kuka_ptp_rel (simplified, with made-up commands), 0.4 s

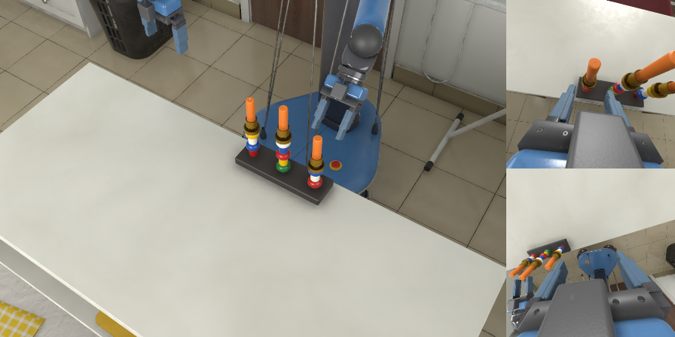R joints -21 48 66 0 -114 21, 638 2 371, 0 0 -100, 0 -100 0, 94. L joints 27 -12 107 17 -55 -25, 482 363 181, 68 8 -73, 12 -99 0, 56. Torso joints 832. Camera 1276 889 1217, -44 -44 -78, -67 74 -4

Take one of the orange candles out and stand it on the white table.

R: PTP_REL {A1 0.00, A2 -0.02, A3 0.06, A4 0.00, A5 -0.03, A6 0.00}
L: PTP_REL {A1 -0.19, A2 0.00, A3 -0.60, A4 0.47, A5 1.63, A6 -0.34}
